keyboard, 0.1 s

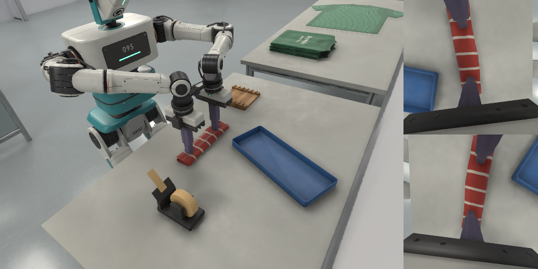R -94 631 696, 0 100 0, 80 0 -60, 0. L 3 631 820, 0 100 0, -80 0 60, 0. Base. Camera 659, -5 63 77, 100 8 0

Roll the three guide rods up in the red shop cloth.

R> d2 s1 L> d2 s2
